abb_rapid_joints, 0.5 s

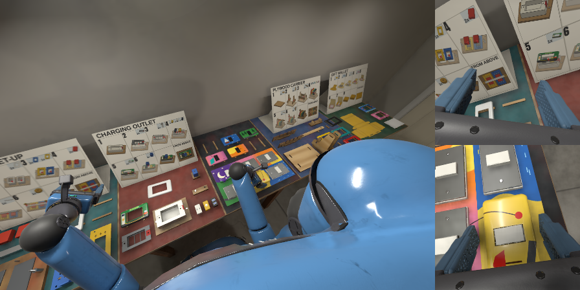R joints 3 -13 127 -42 -106 -108, 338 -376 31, 0 -65 -76, -100 1 0, 86. L joints 20 0 144 12 -88 134, 503 321 220, 83 8 -55, -25 -82 -51, 86. Torso joints 607. Base. Camera 100 -32 728, 59 -26 -77, -41 -91 0
T_ROB_R: MoveAbsJ [3.5,-13.2,126.6,-42.3,-105.5,-107.6], vmax, fine, tool0;
T_ROB_R: g_MoveTo 86.5;
T_ROB_L: MoveAbsJ [20.2,-0.2,144.2,12.2,-88.2,134.1], vmax, fine, tool0;
T_ROB_L: g_MoveTo 86.1;
Set_torso [606.6];
Set_base [0.0,0.0,0.0];

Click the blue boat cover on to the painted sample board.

T_ROB_R: MoveAbsJ [3.5,-11.2,128.2,-43.0,-108.2,-110.1], vmax, fine, tool0;
T_ROB_R: g_MoveTo 86.3;
T_ROB_L: MoveAbsJ [20.1,-0.1,144.1,12.1,-88.2,134.1], vmax, fine, tool0;
Set_base [0.0,-0.1,0.0];
